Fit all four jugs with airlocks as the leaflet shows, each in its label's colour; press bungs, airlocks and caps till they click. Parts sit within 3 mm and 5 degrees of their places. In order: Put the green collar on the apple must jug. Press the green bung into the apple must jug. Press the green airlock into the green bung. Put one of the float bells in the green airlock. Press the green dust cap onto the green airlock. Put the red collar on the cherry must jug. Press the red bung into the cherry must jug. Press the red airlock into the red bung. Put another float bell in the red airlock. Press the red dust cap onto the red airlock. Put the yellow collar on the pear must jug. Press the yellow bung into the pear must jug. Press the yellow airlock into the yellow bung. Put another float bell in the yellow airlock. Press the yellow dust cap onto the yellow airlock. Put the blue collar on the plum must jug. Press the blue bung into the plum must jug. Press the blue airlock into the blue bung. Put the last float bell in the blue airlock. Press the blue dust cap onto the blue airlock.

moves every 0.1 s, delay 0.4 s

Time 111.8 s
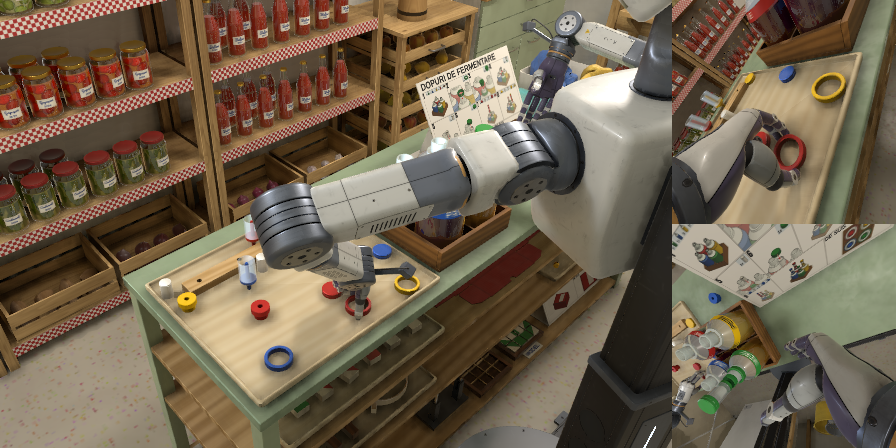C537 R625672602452533419498592539096t515488623i521606624m504606625r487607622l472604602e697636564 L515734489500600500503500400054t515489624i524420625m507421625r490460566l479461560e487625415

Li499511499m500510498r500500497
Lt501480497i499513498m500512497r500500497l501499497
hold
L500499500r500500497
L500494500m499510498r500499497l500500498
L500487500
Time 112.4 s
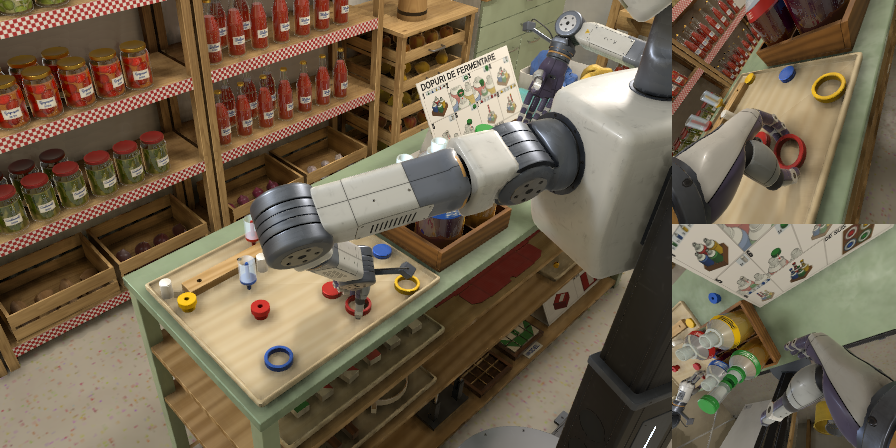C537 R625672602452533419498592539096t515488623i521606624m504606625r487607622l472604602e697636564 L515734489500600500503500400050t515486624i524421625m506421625r490460563l479461557e487625415

L500478500t502479497i499511499r500499497l500500498
L500471501
L500463503
L500459507r500499499l500499499
L500460517
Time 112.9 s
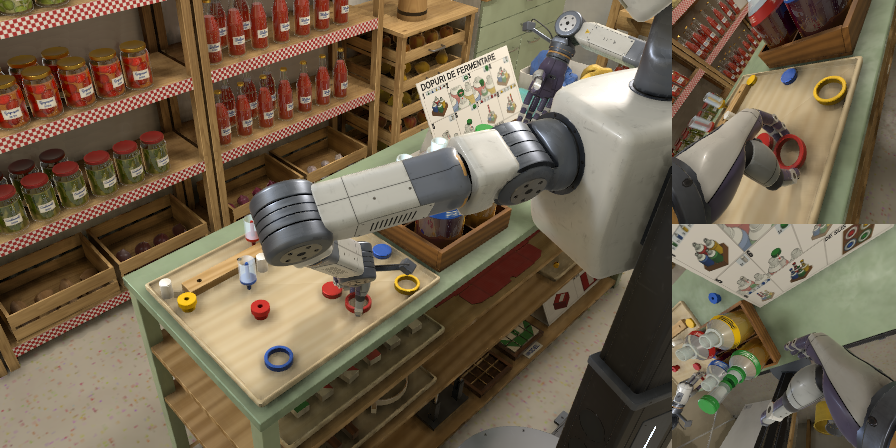C537 R625672602452533419498592539096t515488623i521606624m504606625r487607622l472604602e697636564 L515731489500600500503500400050t514487624i524422625m506423625r490459559l479460553e487624415

L502465527
L503469535r500499499l500499499
L503470539
L503470540
L503471538
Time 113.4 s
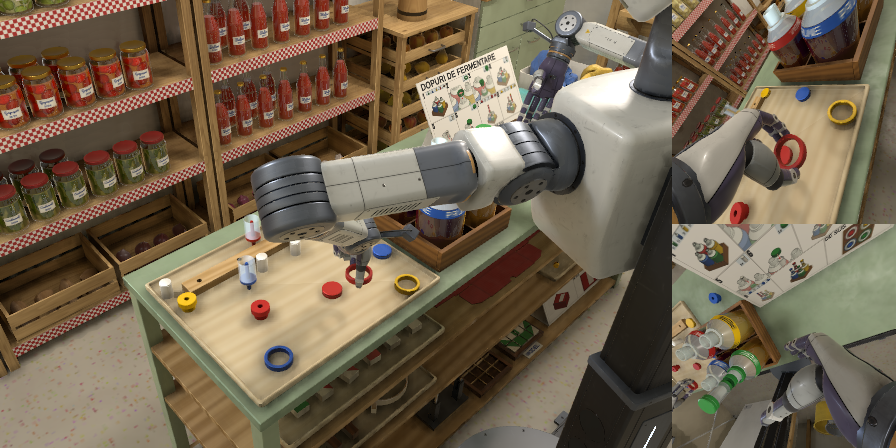C537 R625672602452533419498592539096t515488623i521606624m504606625r487607622l472604602e697636564 L515712493499600500503500400050t515486624i524421626m506422625r490458557l478459552e489611411

L503471538
L503471539e494529522
L503472539500499500500
L503472539
L507476538
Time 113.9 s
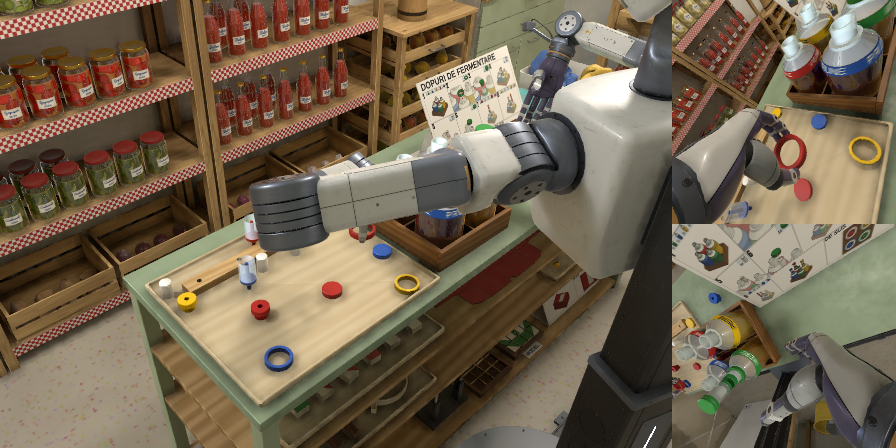C537 R625672602452534419498592539096t515488623i521606624m504606625r487607622l472604602e697636564 L517697512500600500503500400049t515486624i524421626m506423625r490458556l478458551e487619415

L512478540
L518483540
L522487540
L525490539
L527490539
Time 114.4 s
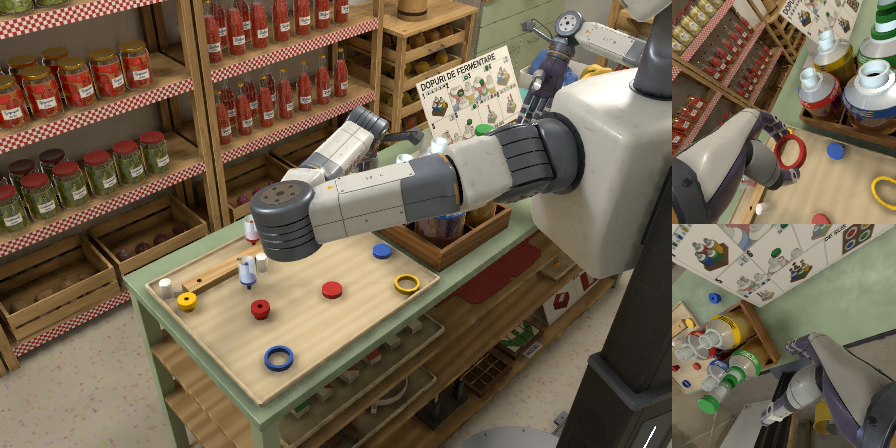C537 R625672602452534419499592539096t515488623i521606624m504606625r487607622l472604602e697636564 L520683532500600500504500400049t515486624i524421626m506423625r490457556l478458551e485634430

L528490539501500500500
L528491540
L527497538
L524505534
L517513523
